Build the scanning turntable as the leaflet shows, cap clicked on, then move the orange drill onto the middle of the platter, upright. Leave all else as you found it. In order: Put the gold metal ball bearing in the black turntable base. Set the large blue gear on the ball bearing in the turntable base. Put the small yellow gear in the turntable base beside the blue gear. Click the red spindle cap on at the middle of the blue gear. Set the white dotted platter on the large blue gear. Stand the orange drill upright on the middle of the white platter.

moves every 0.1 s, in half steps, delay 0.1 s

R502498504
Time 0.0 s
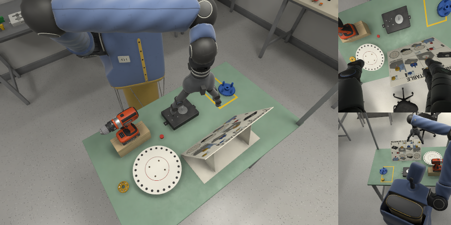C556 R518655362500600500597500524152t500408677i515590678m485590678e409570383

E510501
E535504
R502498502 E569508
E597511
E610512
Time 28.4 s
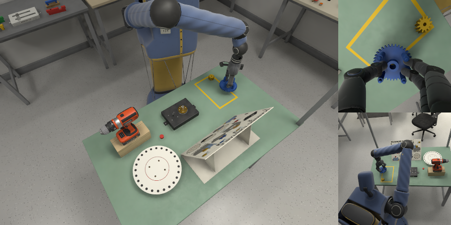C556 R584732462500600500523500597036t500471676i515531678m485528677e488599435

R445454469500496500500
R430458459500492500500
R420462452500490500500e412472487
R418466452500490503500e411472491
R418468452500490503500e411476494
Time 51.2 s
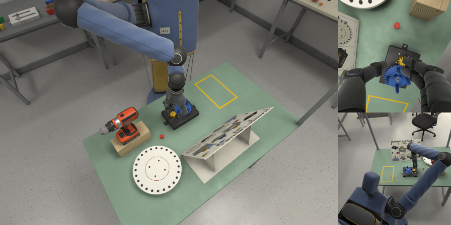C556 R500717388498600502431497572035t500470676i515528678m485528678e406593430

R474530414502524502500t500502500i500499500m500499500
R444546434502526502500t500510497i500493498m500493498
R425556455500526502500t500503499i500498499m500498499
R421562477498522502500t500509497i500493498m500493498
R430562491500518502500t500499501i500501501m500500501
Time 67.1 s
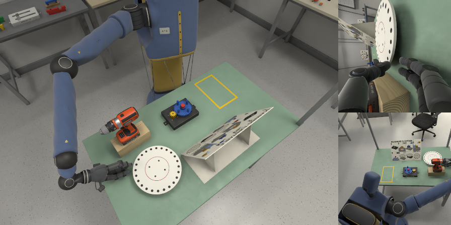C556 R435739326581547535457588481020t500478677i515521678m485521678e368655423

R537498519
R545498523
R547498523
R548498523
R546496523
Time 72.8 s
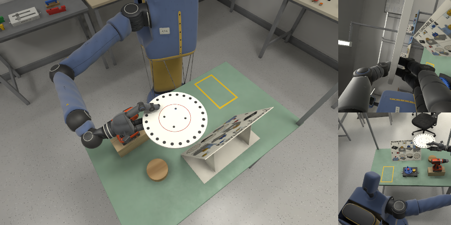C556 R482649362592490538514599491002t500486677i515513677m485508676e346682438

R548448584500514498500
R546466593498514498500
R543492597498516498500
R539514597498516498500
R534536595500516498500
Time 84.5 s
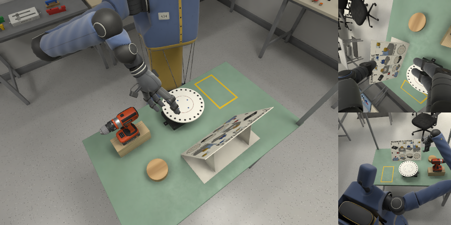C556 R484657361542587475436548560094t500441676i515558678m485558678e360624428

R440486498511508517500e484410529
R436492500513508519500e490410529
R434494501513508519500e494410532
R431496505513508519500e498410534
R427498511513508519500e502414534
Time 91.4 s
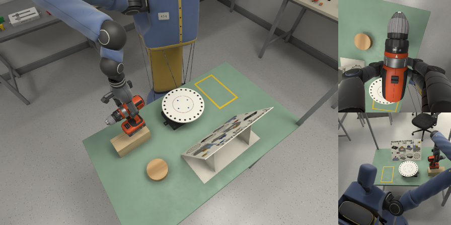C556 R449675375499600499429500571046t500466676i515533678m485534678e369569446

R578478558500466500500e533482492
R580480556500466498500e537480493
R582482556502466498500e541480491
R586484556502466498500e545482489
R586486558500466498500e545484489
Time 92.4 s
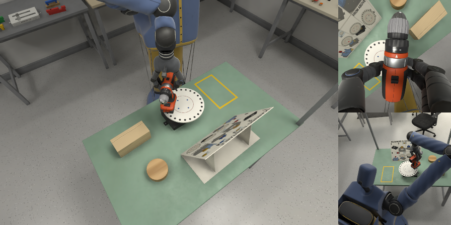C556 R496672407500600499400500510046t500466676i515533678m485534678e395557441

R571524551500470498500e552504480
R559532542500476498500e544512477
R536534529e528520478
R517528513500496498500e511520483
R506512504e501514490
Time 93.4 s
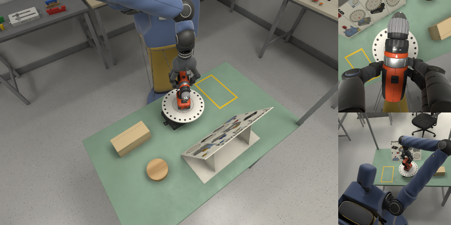C556 R510682416501600499400501492046t500466676i515533678m485534678e406560435

R502498500
R502504498
R502506498
R502504500
R500500504498500500500
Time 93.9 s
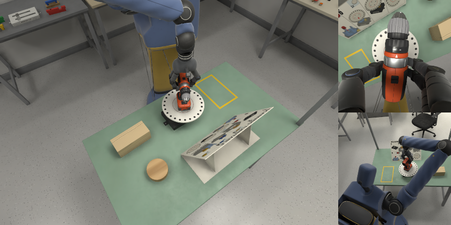C556 R510685415501600499400501492046t500466676i515533678m485534678e407562434

R500498504
hold
R502498502
hold
hold
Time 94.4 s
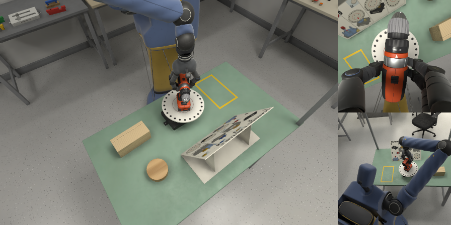C556 R510686415501600499400501492045t500466676i515532678m485534678e407562434

R500502504t500519495i500485496m500484496
Rt500507499i500495499m500494499
Rt500499500i500501500m500501500
Rt500498500i500502500m500502500
Rt500497499i500504500m500504500
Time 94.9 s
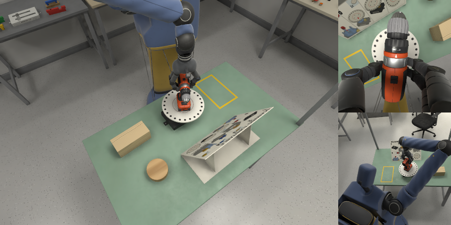C556 R510686415502600499400501492049t500463677i515534678m485535678e407562434

Rt500497500i500505500m500505500
Rt500488500i500513500m500511500
Rt500479500i500520500m500518500
Rt500481500i500520500m500518500
Ri500513500
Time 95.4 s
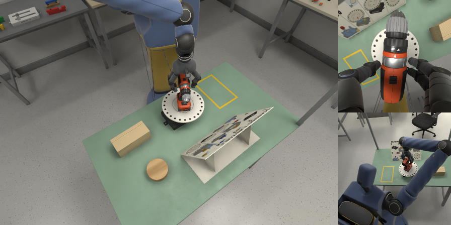C556 R509686415501600499400501492090t500442676i515554678m485554678e407562434

Rt500496500i500506500
hold
R502494502
R502476502
R502454502e497478518
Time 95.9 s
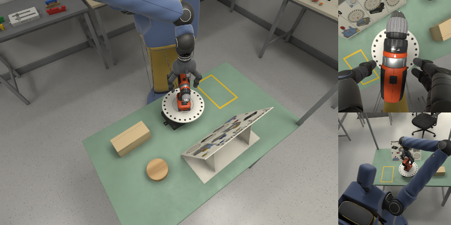C556 R509683415501600499400501492095t500440676i515557678m485558678e406561434

R504442502e496472524
R504438504e496474522
R502436504e494474524
R502432504
R504426504
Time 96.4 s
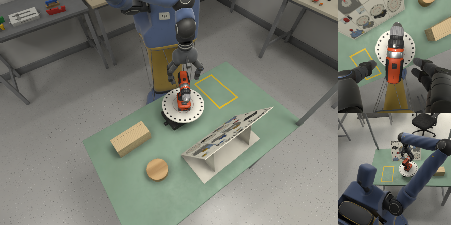C556 R510668415502600498400501492095t500440676i515558678m485558678e405553442

R504422504
R504436504
R502458502
R500478500
R500492500
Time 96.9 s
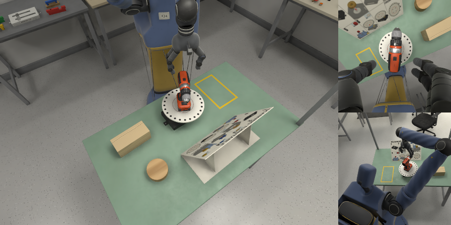C556 R510654415502600499400502492095t500440676i515558678m485558678e404547447

hold
hold
hold
hold
hold
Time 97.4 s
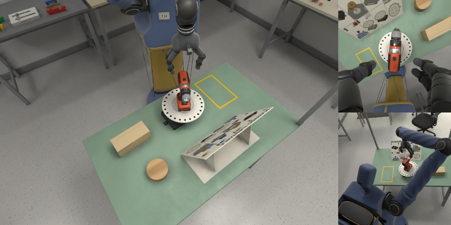C556 R510654415501600499400501492095t500440676i515558678m485558678e404547447

hold
hold
hold
hold
hold
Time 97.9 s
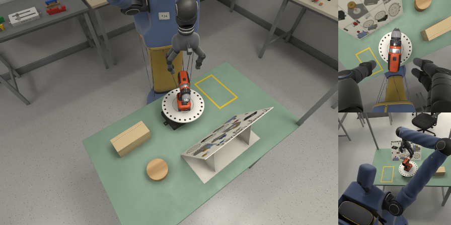C556 R510654415501600499400501492095t500440676i515558678m485558678e404547447

done
